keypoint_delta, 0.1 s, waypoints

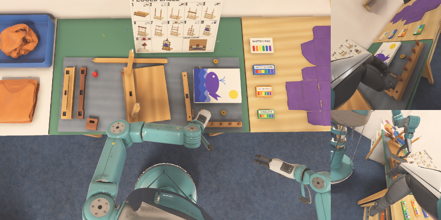R 457 1014 -69, 0 100 0, -86 0 51, 96, tips 15 -12 123, 21 106 124, 4 106 125. L 174 1038 132, 5 100 -2, -46 0 -89, 22, tips 15 -28 125, 24 -65 125, 6 -65 125. Base. Camera 1154, 0 98 18, 100 0 0

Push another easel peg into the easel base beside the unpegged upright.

R500500500 L515517494488501500495501507t500501500i500500500m500499500 B500500500
